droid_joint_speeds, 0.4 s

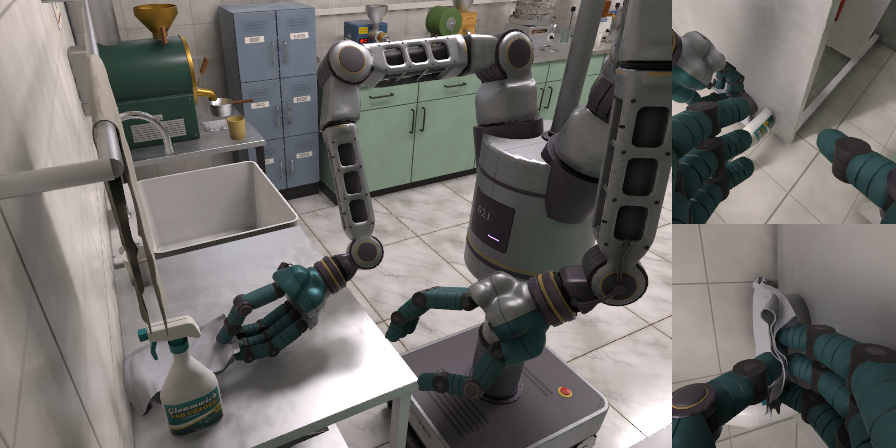R joints 3 83 19 93 14 -69 138, 915 62 938, 93 0 -37, -37 -1 -93, 1, tips 0 -15 233, 37 5 234, 0 14 236, -37 4 234. L joints 13 40 -35 124 -79 -55 -24, 634 350 1038, 63 -45 -63, -7 77 -63, 70, tips 0 51 232, 37 -48 235, 0 -48 235, -37 -48 234. Torso joints 256. Camera 1034 856 1695, -36 -78 -52, -91 42 0

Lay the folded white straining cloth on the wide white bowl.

[0.00, 0.00, 0.01, -0.02, 0.05, 0.06, -0.04, 1.00, 0.000, 0.000, 0.000, 0.000, 0.000, 0.000, 0.000, 0.000, 0.000, 0.000, 0.000, 0.000, 0.00, 0.00, 0.00, 0.00, 0.00, 0.00, 0.00, 0.65, 0.000, 0.000, 0.000, 0.000, 0.000, 0.000, 0.000, 0.000, 0.000, 0.000, 0.000, 0.000, 0.000]
